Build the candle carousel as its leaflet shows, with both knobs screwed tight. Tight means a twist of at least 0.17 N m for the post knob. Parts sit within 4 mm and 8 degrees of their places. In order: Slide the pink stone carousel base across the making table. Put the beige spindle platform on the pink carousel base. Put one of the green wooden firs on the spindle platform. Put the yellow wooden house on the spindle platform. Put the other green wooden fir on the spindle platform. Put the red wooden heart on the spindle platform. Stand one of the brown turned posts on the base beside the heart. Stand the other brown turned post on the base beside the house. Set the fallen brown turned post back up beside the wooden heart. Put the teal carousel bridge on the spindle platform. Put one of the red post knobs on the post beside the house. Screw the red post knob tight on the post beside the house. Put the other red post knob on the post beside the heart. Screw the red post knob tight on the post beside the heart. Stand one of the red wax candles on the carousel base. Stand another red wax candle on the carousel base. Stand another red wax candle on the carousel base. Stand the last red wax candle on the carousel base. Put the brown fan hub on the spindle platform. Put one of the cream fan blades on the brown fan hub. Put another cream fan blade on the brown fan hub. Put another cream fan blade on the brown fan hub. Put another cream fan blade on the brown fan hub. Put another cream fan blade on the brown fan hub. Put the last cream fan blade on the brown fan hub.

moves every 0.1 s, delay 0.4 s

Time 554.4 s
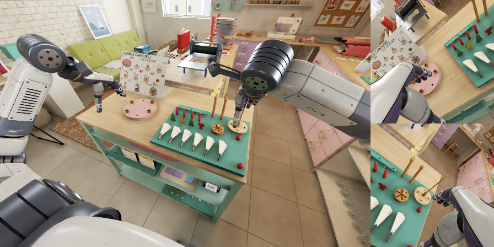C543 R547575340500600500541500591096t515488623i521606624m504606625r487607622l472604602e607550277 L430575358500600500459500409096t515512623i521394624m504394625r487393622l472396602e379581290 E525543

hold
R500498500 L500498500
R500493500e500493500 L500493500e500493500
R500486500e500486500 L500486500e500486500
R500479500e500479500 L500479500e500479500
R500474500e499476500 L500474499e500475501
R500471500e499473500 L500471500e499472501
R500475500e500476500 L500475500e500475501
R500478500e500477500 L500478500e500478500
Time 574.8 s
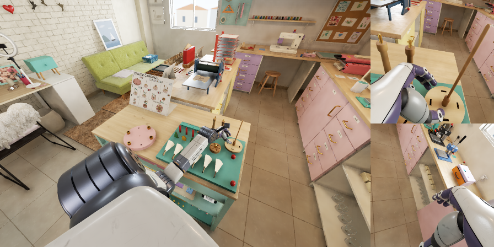C542 R613575276500600500592500538096t515488623i521606624m504606625r487607622l472604602e626541191 L568656387571570493491499400046t515484624i524423625m506423625r490459566l479461560e476635304 E551542

L512512501500501500500
L517517500e507497506
L518518500e505496509
L516517499e506497506
L513512499
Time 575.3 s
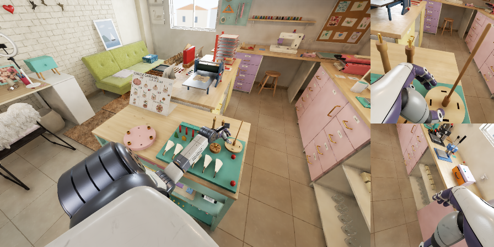C542 R613575276500600500592500538096t515488623i521606624m504606625r487607622l472604602e626541191 L569657387571570493491500400046t515484624i524423625m506423625r490459566l479461560e477635305 E551542

L508507499
hold
hold
hold
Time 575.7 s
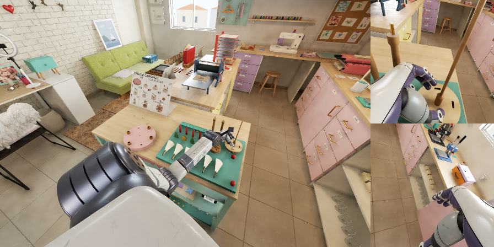C542 R613575276500600500592500538096t515488623i521606624m504606625r487607622l472604602e626541191 L575664387571570492490499401046t515484624i524423625m506423625r490459566l479461560e480634307 E551542

Lt500495500i500504500m500505500
hold
Li500504500m500505500
Lt500496500i500504500m500505500
Li500504500m500505500
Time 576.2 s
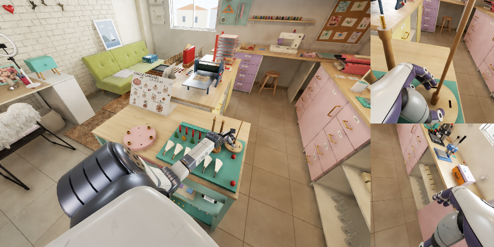C542 R613575276500600500592500538096t515488623i521606624m504606625r487607622l472604602e626541191 L578665387571570493490499401046t515484624i524423625m506423625r490459566l479461560e482633308 E551542

Lt500496500i500504500m500505500
Lt500496500i500504500m500505500
Lt500496500i500504500m500505500
Lt500496500i500504500m500505500
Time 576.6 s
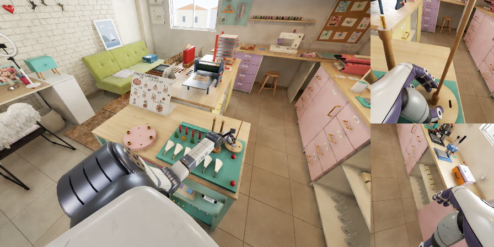C542 R613575276500600500592500538096t515488623i521606624m504606625r487607622l472604602e626541191 L578665387571570493490499401035t515479624i524428625m506429625r490459566l479461560e482633308 E551542

Lt500496500i500504500m500505500
Lt500496500i500504500m500505500
Lt500496500i500504500m500505500
Lt500496500i500504500
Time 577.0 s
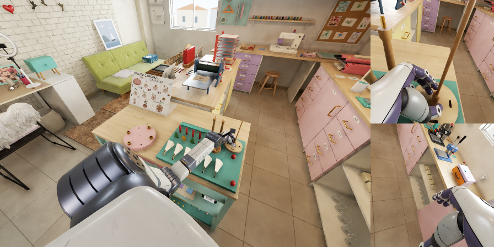C542 R613575276500600500592500538096t515488623i521606624m504606625r487607622l472604602e626541191 L578665387571570493490499401024t515474624i524434625m506436625r490459566l479461560e482633308 E551542

Lt499500500i500504500m500501500
Li500504500m500500499
Lt500494498i500501499m500504498l500500499
L500498500t502484495i499504498m500507497r500500498l501500498
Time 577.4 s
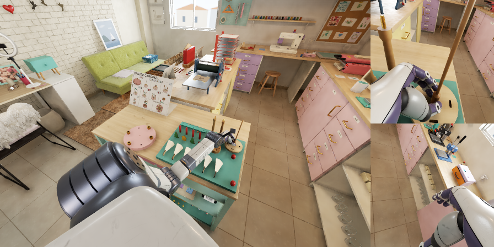C542 R613575276500600500592500538096t515488623i521606624m504606625r487607622l472604602e626541191 L578665387571570493490499401014t515470624i524439625m506442626r490459566l479461560e482633308 E551542

L500489500t502478493i498507497m499510496r500500497l501500497
L499479500t502481494r500500497
L493474498i499508497r500500497l501500497
L486474496t502481493i499510496m500511495r500500497
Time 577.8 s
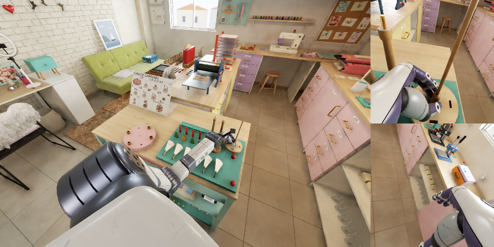C542 R613575276500600500592500538096t515488623i521606624m504606625r487607622l472604602e626541191 L578665387571570493490500401012t515470624i524442625m506442625r490459566l478461560e482633308 E551542

L474475495t502479492l501499498
L463474496r500499497l500500498
L449475499500498500500l500500498
L439477500500496500500r500499497l500500498
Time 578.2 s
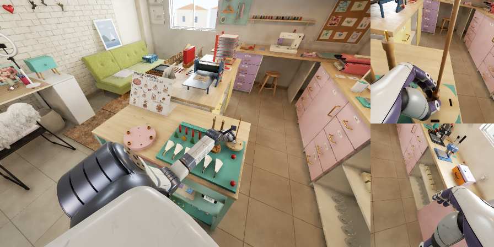C542 R613575276500600500592500538096t515488623i521606624m504606625r487607622l472604602e625541191 L576659387571570493490500400009t515466624i523442625m505443625r490459562l479461556e481633307 E551542

L431483501501492500500
L427487502501489499500
L426491505501487499500r500499498l500499499
L428493507500487500500
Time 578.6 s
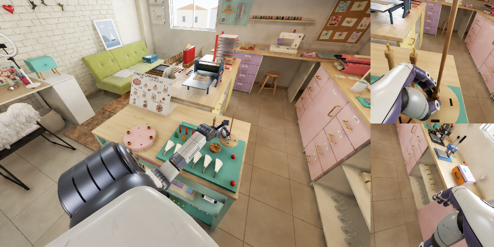C542 R613575276500600500592500538096t515488623i521606624m504606625r487607622l472604602e625541191 L563649385571571494491500400009t516466624i524442625m506443625r490459559l479461553e469635306 E551542

L431496508500488500500
L431499509500488500500r500499499l500499500e464492479
L430501509501488500500
L429503509501489500500
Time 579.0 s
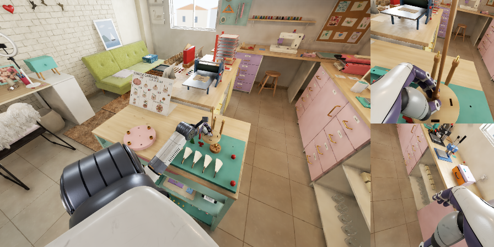C542 R613575276500600500592500538096t515488623i521606624m504606625r487607622l472604602e626541191 L534643386571570504505501400009t516466624i524442625m506443625r490458557l479460552e452636298 E551542

L430505510501489501500
L430506512500489501500
L430508513500489500500
L430510513500490500500
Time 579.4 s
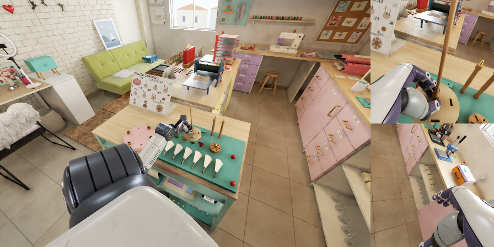C542 R613575276500600500592500538096t515488623i521606624m504606625r487607622l472604602e626541191 L506642390569570517522501402009t516466624i524442625m506443625r490457556l478459551e437633289 E551542

L429511514501492501500
L429511515501494501500
L430513516
L431515517500499500500
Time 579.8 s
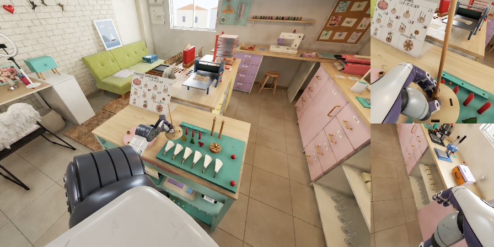C542 R613576276500600500592500538096t515488623i521606624m504606625r487607622l472604602e626541191 L478644395566570527536502407009t516466624i524442625m506443625r490457556l478459551e427629282 E551542

L432518517
L437518516
L451517513
L466515509
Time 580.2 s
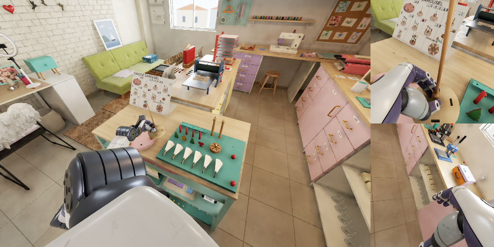C542 R613575276500600500592500538096t515488623i521606624m504606625r487607622l472604602e626541191 L450649401563570533544503410009t516466624i524442625m506443625r490457556l478459551e416621281 E551542

L484510504
hold
hold
hold
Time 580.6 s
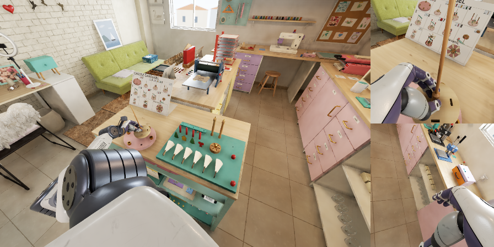C542 R613575276500600500592500538096t515488623i521606624m504606625r487607622l472604602e626541191 L425656407563570533544503410009t516466624i524442625m506443625r490457556l478459551e407611288 E551542

L500500500
L500501501500502502500
L500503503499505507500
L500503503499506508500
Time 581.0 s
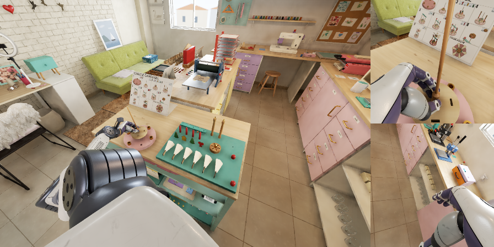C542 R613576276500600500592500538096t515488623i521606624m504606625r487607622l472604602e626541191 L420659408563570533544503410009t516466624i524442625m506443625r490457556l478459551e408612289 E551542

hold
hold
hold
hold
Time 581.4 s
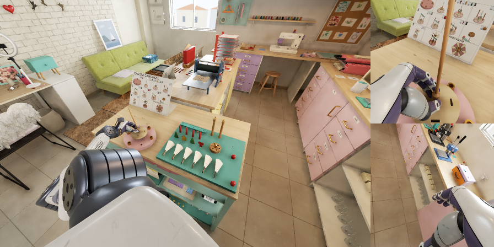C542 R613575276500600500592500538096t515488623i521606624m504606625r487607622l472604602e626541191 L420659408561573531541504409009t516466624i524442625m506443625r490457556l478459551e408611291 E551542

hold
L500500499
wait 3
L501499500500501501500
hold
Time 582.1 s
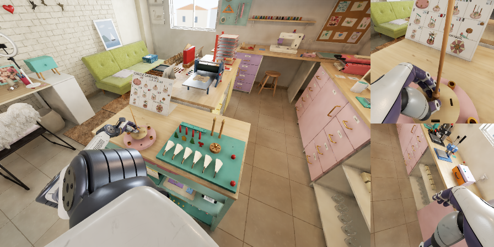C542 R613575276500600500592500538096t515488623i521606624m504606625r487607622l472604602e626541191 L420660408559575528538505408009t516466624i524442625m506443625r490457556l478459551e407610292 E551542

L501501500500502501500
L500504499
L500505500
L500505500
L500505501
L500505500
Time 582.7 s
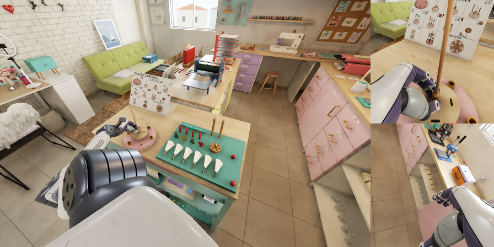C542 R613575276500600500592500538096t515488623i521606624m504606625r487607622l472604602e626541191 L420660408559576528536506407009t516466624i524442625m506443625r490457556l478459551e407610292 E551542

L500505499
L500505499
L500506500
L500506500
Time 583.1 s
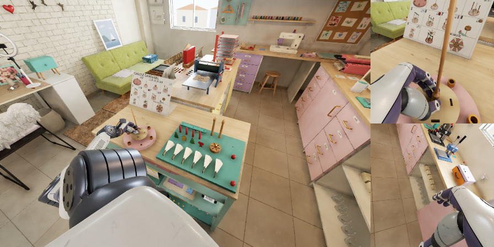C542 R613575276500600500592500538096t515488623i521606624m504606625r487607622l472604602e626541191 L420662408559576527536506407009t516466624i524442625m506443625r490457556l478459551e408611292 E551542

L500504500
L500500500
hold
L500500500
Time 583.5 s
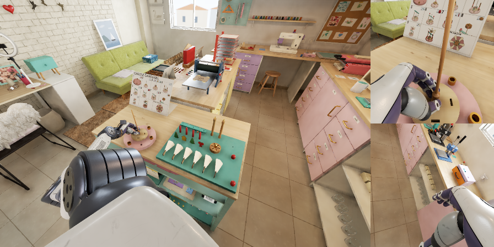C542 R613575276500600500592500538096t515488623i521606624m504606625r487607622l472604602e626541191 L420665408559576527536506407009t516466624i524442625m506443625r490457556l478459551e409612293 E551542

hold
hold
hold
Lt501483494i498508497m499510495
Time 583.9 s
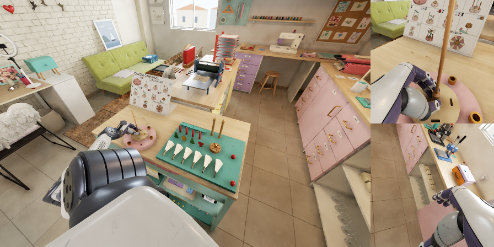C542 R613576276500600500592500538096t515488623i521606624m504606625r487607622l472604602e626541192 L420665408559576527536506407009t516466624i524442625m506443625r490457556l478459551e409613293 E551542

Lt500493498i499504499m500504498
Lt500501500i500499500m500499500
Lt500503500i500497500m500497500
Lt500504500i500495500m500495500
Lt500514500i501485500m500483500r500502504l500501502
Lt500512500i500487500l501502505
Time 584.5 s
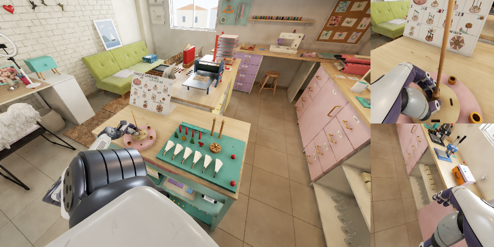C542 R613575276500600500592500538096t515488623i521606624m504606625r487607622l472604602e626541191 L420665408559576527536506407010t516467624i524441625m506443625r490457556l478459551e409613293 E551542

Lt500508500m500490500r500502507
hold
Lr500500504l500500502
Lr500500502l500500502
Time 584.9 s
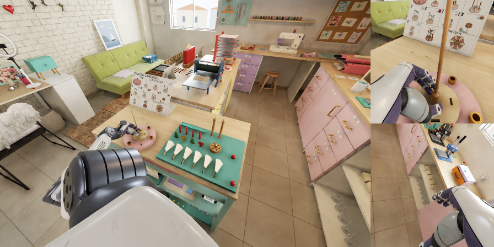C542 R613575276500600500592500538096t515488623i521606624m504606625r487607622l472604602e626541191 L420665408559576527536506407031t516477624i525431625m506431625r490458558l478460553e409613293 E551542

Li500500501r500500502
L499499500r500500502l500500502
L494493498
L487484494
L483478489
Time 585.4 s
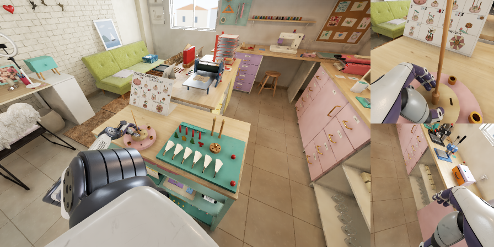C542 R613575276500600500592500538096t515488623i521606624m504606625r487607622l472604602e626541191 L420665408559576527536506407041t515481624i524426625m506425625r490460564l479461558e409613293 E551542

L485476484
L494476475499502501500
L505476467499506502500
L523481465498512503500
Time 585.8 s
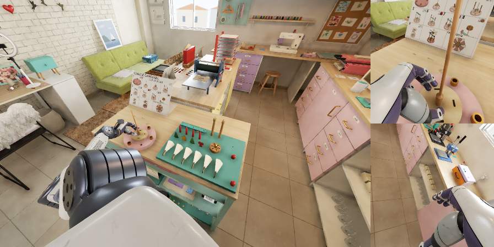C542 R613576276500600500592500538096t515488623i521606624m504606625r487607622l472604602e626541191 L417661407559576527536506407041t515481624i524426626m506425625r490459566l478461559e408611291 E551542

L541487470498517504500
L557493482497519505500
L565498496497519505500e496492517
L570499509498518504500e499493534
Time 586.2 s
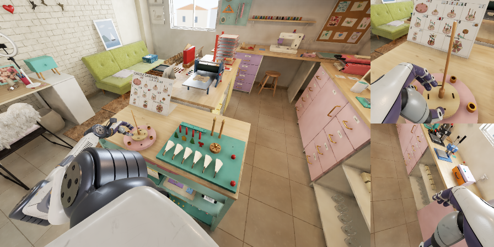C542 R613575276500600500592500538096t515488623i521606624m504606625r487607622l472604602e626541191 L416652396558578524531505405041t515481624i524426626m506425625r490459566l478461559e402606282 E551542

L571501518499518504500
L569503523499517505500
L568505526499517505500
L564507527500519506500
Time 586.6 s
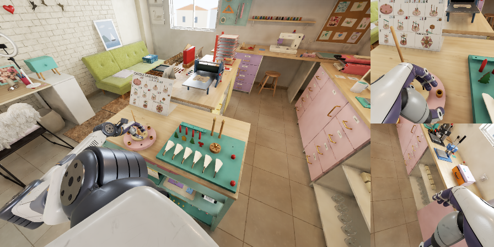C542 R613575276500600500592500538096t515488623i521606624m504606625r487607622l472604602e626541192 L439649390556582506506503400041t515481624i524426626m506425625r490459566l478461559e399603280 E551542

L561509528501521506500
L549510523501519506500
L534512515501515505500
L518509506501509503500
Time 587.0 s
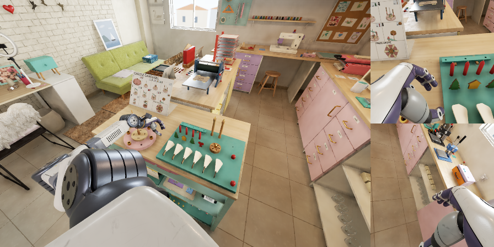C542 R613575276500600500592500538096t515488623i521606624m504606625r487607622l472604602e626541192 L466651398551586492482501402041t515481624i524426626m506425625r490459566l478461559e403602300 E551542

hold
hold
hold
hold
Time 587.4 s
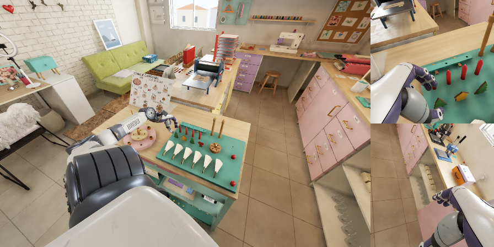C542 R613576276500600500592500538096t515488623i521606624m504606625r487607622l472604602e625541191 L484655406540590481458500409041t515481624i524426626m506425625r490459566l478461559e414600321 E551542

L501513501t500495500i500506500m500505500
L502526500
L502532499i500506500m500505500
L501527500t499496500m500504500
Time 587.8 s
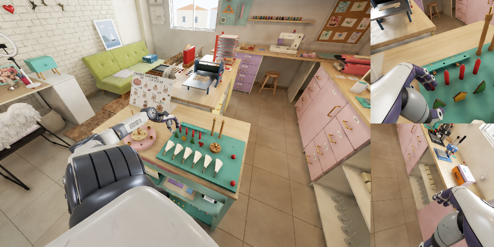C542 R613575276500600500592500538096t515488623i521606624m504606625r487607622l472604602e626541192 L485656406540590481457500410041t515481624i524426626m506425625r490459566l478461559e416601323 E551542

L500517500i499503499m500502499
Lt501488497i499507498m500506498r500500498l501500498
Lt500499500i500499500m501500500r499500500l501500500
L500500500500501500500m500499501
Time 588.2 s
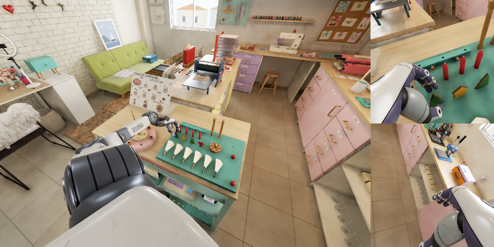C542 R613575276500600500592500538096t515488623i521606624m504606625r487607622l472604602e626541191 L485665406540590481457500410030t516477624i524432626m506431625r490459566l478461559e419605322 E551542

Lr500500501
Li500499500l500500501
hold
hold
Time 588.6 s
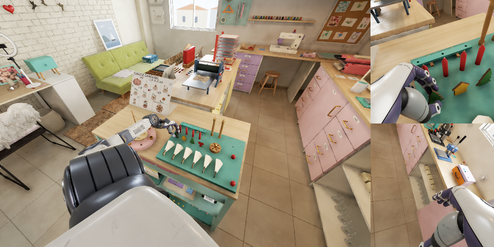C542 R613575276500600500592500538096t515488623i521606624m504606625r487607622l472604602e626541191 L485668406540590481457500410021t515470623i523435625m506434625r490460565l479461559e421607322 E551542

Lt500495500i500505500m500505500
hold
Lt500495500i500505500m500505500
Lt500496500i500505500m500505500
Lt500496500i500505500m500505500
Lt500496500i500505500m500505500
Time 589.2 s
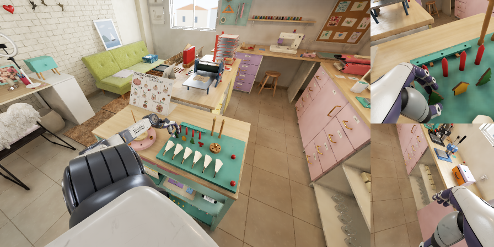C542 R613575276500600500592500538096t515488623i521606624m504606625r487607622l472604602e626541191 L485668406540590481456500410024t515473624i524434625m506434625r490460566l479461560e421607322 E551542

Lt500496500i500505500m500505500
Lt500496500i500506500m500505500
Lt500496500i500506500m500505500
Lt500499500i500502500m500501500
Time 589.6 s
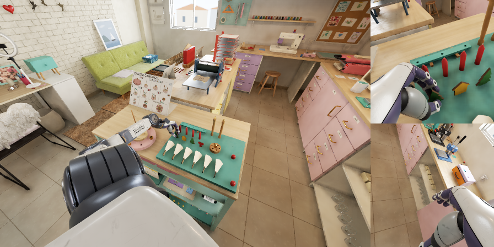C542 R613575276500600500592500538096t515488623i521606624m504606625r487607622l472604602e626541191 L485668406540590481456500410011t515466624i524441626m506441625r490460566l479461560e421607322 E551542

Lt500494498i499503498m500502498r500500499l500500499
Lt501488495i498504497m500505496r500500497l500500497
Lt502485494i498506497m500506496l501500497
Lt502487495r500500497l501499497
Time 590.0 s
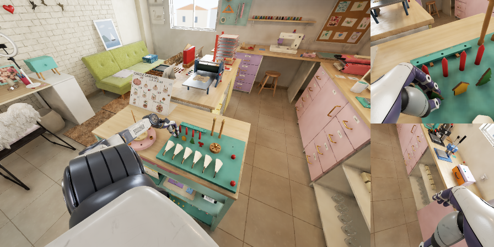C542 R613575276500600500592500538096t515488623i521606624m504606625r487607622l472604602e626541191 L485668406540590481456500410002t515463625i524447626m506446626r490460566l479461560e421607322 E551542

L500499500r500500497l501499497
L500492500i499507497m499507497r500500497
L498485499500499500500r500500497l500500498e490489501
L493481498500494500500
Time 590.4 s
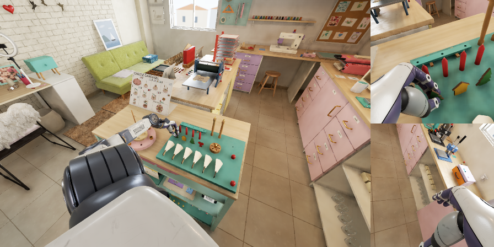C542 R613575276500600500592500538096t515488623i521606624m504606625r487607622l472604602e626541191 L485668406540590481456500410000t515461624i523447625m507447625r490460564l479461557e421607322 E551542

L485480497500488500500r500499497l500500498
L474479495500480500500
L464479492500472500500e470491468
L454480487501466500500i498506498r499499498l500499499e475506453
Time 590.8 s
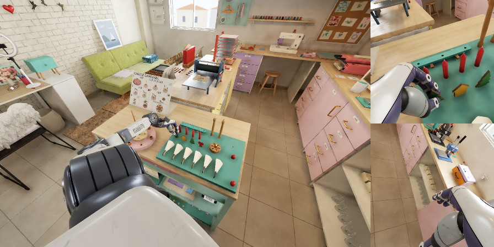C542 R613576276500600500592500538096t515488623i521606624m504606625r487607622l472604602e626541191 L485665406540590481456500410000t515461624i524447625m506447625r490460560l479460554e419605322 E551542

L444480484501461499500e485521442
L437482483501460499500
L434485484500460500500
L433491484500460501500
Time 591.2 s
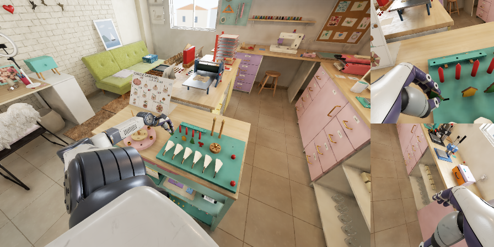C542 R613576276500600500592500538096t515488623i521606624m504606625r487607622l472604602e626541191 L476657404543590492481500402000t515461624i524447625m506447625r490459557l479460552e409599315 E551542

L435495486500460501500
L438501490500459500500e520526478
L445505496500459500500e524524495
L453511503499458501500e529525511
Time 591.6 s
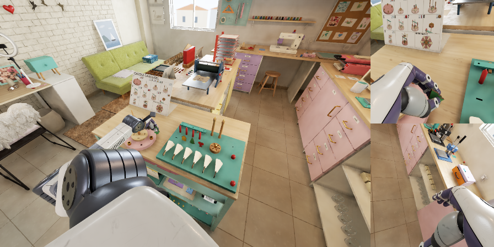C542 R613576276500600500592500538096t515488623i521606624m504606625r487607622l472604602e626541192 L452649399541589516534502406000t515461624i524447625m506447625r490458556l478459551e406609292 E551542

L462515511499458501500e534523526
L474519519499459501500e538519541
L483521525499460501500e540513550
L493520525499469501500e535506548
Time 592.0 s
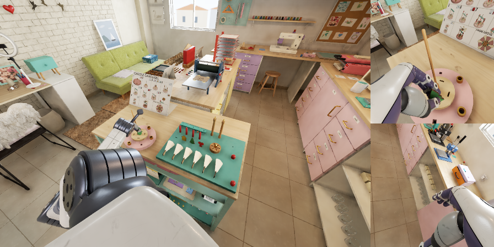C542 R613575276500600500592500538096t515488623i521606624m504606625r487607622l472604602e626541192 L426648396526589537578502438000t515461624i524447625m506447625r490458556l478459551e413618282 E551542

L498516521499478500500e527501538
L501509512499489500500
hold
L501501500
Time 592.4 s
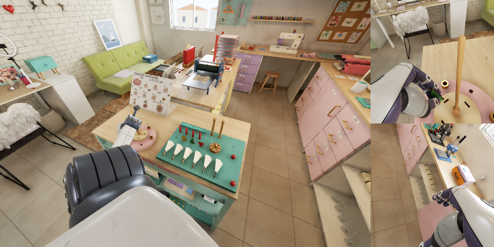C542 R613575276500600500592500538096t515488623i521606624m504606625r487607622l472604602e626541191 L413654402502589545599503489000t515461624i524447625m506447625r490458556l478459551e426626296 E551542

L501500500500500500500
hold
L501502501500500501500
L502505501500500503500
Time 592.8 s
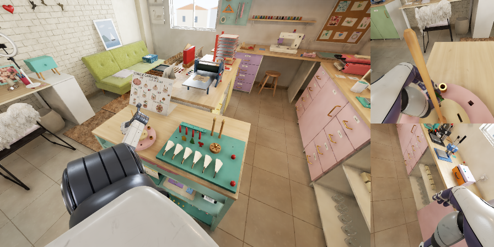C542 R613576276500600500592500538096t515488623i521606624m504606625r487607622l472604602e626541191 L411658407493590543599503509000t515461624i524447625m506447625r490458556l478459551e433626306 E551542

L503505500500500503500
hold
L501501500
hold
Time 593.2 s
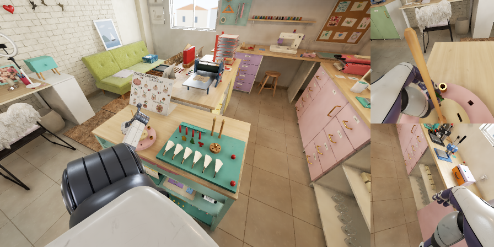C542 R613576276500600500592500538096t515488623i521606624m504606625r487607622l472604602e626541191 L412659408492590543599504509000t515461624i524447625m506447625r490458556l478459551e434626306 E551542

hold
hold
L499499500
L498499499500499500500
L498501499
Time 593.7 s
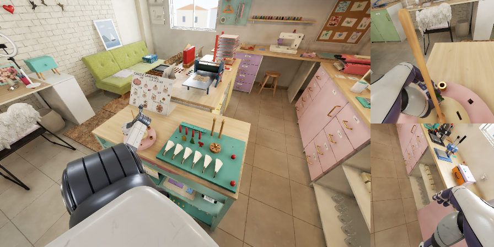C542 R613576276500600500592500538096t515488623i521606624m504606625r487607622l472604602e626541191 L412660408490589543599507509000t515461624i524447625m506447625r490458556l478459551e434626306 E551542

L499504500
L500505500
L501504500
L501505500
L500505500
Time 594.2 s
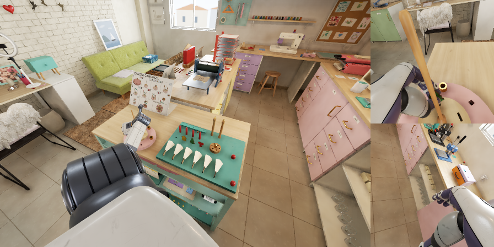C542 R613575276500600500592500538096t515488623i521606624m504606625r487607622l472604602e626541191 L412660408490590543599507510000t515461624i524447625m506447625r490458556l478459551e434626306 E551542

L500505500
L500505500
hold
hold
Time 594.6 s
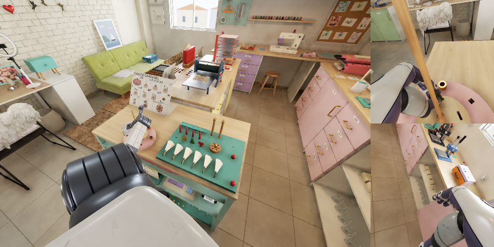C542 R613575276500600500592500538096t515488623i521606624m504606625r487607622l472604602e626541191 L412662408490589543599507510000t515461624i524447625m506447625r490458556l478459551e435626306 E551542

hold
Lt500494498i499503499m500503499
Lt501500500i500501500m500501500
Lt500502500i500498500m500498500
